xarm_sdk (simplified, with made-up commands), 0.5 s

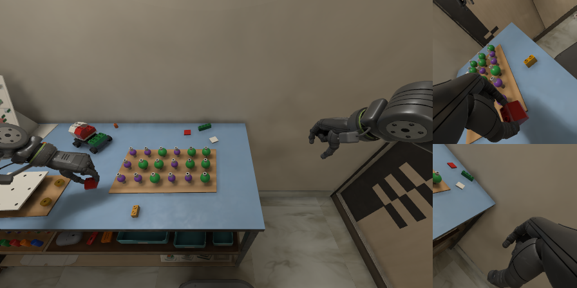R 432 -270 205, 0 -1 -100, 99 17 -1, 26, tips 13 13 105, 13 66 105, 5 37 62, -8 33 56, -18 33 50. L 410 394 79, 0 -2 -100, -16 99 -2, 16, tips 13 -20 104, 12 -59 105, 5 -37 54, -8 -34 48, -18 -34 44. Base. Head 0 46. Camera 133 0 526, 70 0 -72, 0 -100 0
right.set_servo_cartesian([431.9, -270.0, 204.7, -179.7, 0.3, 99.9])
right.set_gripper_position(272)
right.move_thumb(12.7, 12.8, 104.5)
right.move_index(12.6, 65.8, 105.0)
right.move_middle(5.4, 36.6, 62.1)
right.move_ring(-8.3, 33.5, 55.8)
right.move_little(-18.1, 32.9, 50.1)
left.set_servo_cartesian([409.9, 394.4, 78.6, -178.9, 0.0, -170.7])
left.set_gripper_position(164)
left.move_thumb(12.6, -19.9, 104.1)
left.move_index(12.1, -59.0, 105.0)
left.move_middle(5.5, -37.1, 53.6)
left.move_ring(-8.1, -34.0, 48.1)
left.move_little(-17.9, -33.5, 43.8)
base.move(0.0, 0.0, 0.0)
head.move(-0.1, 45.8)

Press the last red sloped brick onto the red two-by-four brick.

right.set_servo_cartesian([432.3, -269.8, 204.7, -179.7, 0.2, 99.9])
right.set_gripper_position(271)
right.move_thumb(12.7, 12.9, 104.6)
right.move_index(12.9, 64.9, 105.3)
right.move_middle(4.9, 36.6, 61.9)
right.move_ring(-8.4, 33.4, 55.2)
right.move_little(-17.9, 32.9, 49.6)
left.set_servo_cartesian([410.5, 394.5, 162.5, -175.8, -0.3, -146.4])
left.set_gripper_position(5)
left.move_thumb(13.5, -33.1, 101.1)
left.move_index(14.0, -45.8, 101.9)
left.move_middle(5.5, -37.4, 53.5)
left.move_ring(-8.2, -34.3, 47.5)
left.move_little(-17.7, -33.8, 43.7)
base.move(-0.1, 0.0, 0.0)
